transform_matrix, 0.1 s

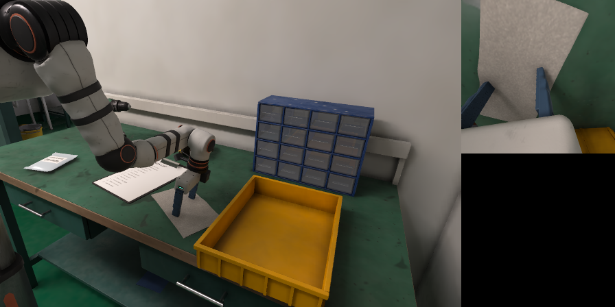R 382 -251 836, -3 20 -98, 99 13 0, 96. Camera -260 -701 1329, 83 40 -39, 45 -89 4
matrix: -0.124 0.992 -0.029 0.382 0.971 0.127 0.202 -0.251 0.204 -0.003 -0.979 0.836; gripper: 0.096

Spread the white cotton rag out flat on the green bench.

matrix: -0.276 0.960 -0.048 0.367 0.939 0.280 0.200 -0.244 0.205 0.010 -0.979 0.833
